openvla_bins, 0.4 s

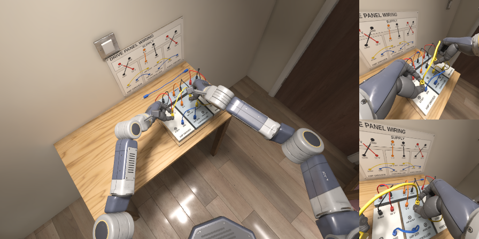R 50 -105 925, -39 36 85, 1 -92 39, 1, tips 15 35 124, 16 57 126, 7 45 64, -10 43 57, -22 42 52. L -36 -18 877, 68 25 69, 14 88 -46, 0, tips 15 -36 124, 16 -58 125, 6 -45 63, -10 -43 56, -22 -42 51. Base. Camera 957, -3 -45 -89

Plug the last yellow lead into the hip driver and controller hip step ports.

126 157 178 118 106 157 0 128 128 128 128 128 128 128 128 128 128 128 128 128 128 128 135 154 184 129 135 140 0 129 124 126 128 131 127 128 128 128 128 128 128 128 128 128 128 128 128
